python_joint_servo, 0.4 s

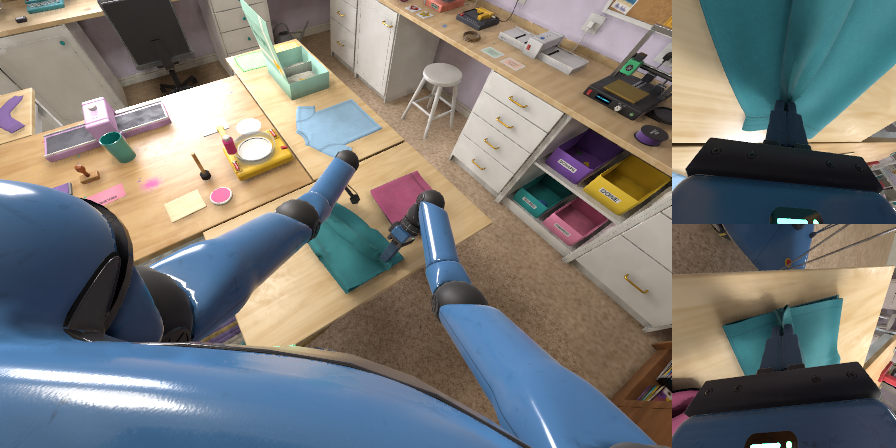R joints -13 34 48 27 -106 -41, 497 -18 34, -49 33 -81, -67 45 59, 4. L joints -4 44 33 -20 -87 69, 630 251 31, -14 35 -93, -86 42 29, 4. Torso joints 673. Base. Head 18 58. Camera 96 21 825, 50 16 -85, 31 -95 0
right.servo_j([-0.232, 0.586, 0.845, 0.467, -1.859, -0.716])
right.gripper.move(0.004)
left.servo_j([-0.074, 0.776, 0.571, -0.351, -1.524, 1.201])
left.gripper.move(0.004)
torso.move(0.673)
base.move(0.000, 0.000, 0.000)
head.move(0.315, 1.012)

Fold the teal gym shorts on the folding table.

right.servo_j([-0.200, 0.721, 0.552, 0.512, -1.807, -0.803])
right.gripper.move(0.019)
left.servo_j([-0.077, 0.819, 0.500, -0.352, -1.511, 1.218])
left.gripper.move(0.018)
